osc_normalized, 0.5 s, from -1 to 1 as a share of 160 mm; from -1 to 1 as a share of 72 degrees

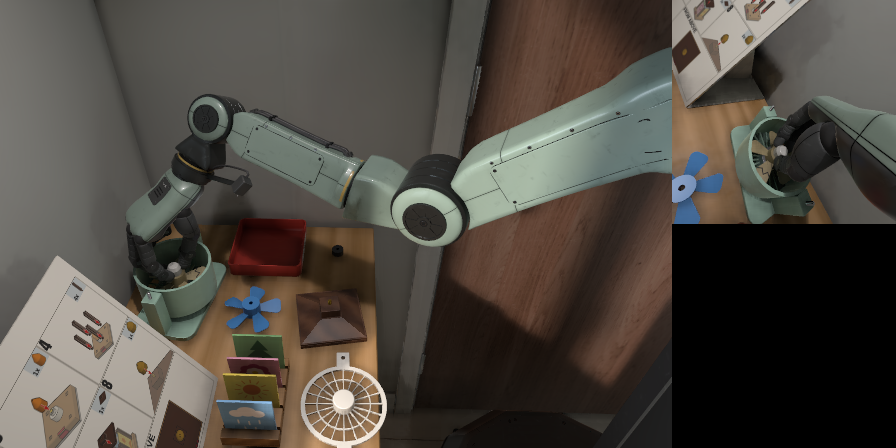R 763 -162 833, 1 -1 -100, 83 56 1, 12, tips 17 39 148, 31 69 149, 8 72 150, -14 51 67. Base. Camera 468 411 1426, 3 -76 -65, -100 -4 0

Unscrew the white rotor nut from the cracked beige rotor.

[-0.001, 0.004, 0.012, 0.002, -0.014, -0.001, 1.00, 0.008, 0.001, -0.001, 0.004, 0.007, 0.008, -0.003, -0.004, -0.006, 0.000, 0.000, 0.000, 0.000, 0.000, 0.000]
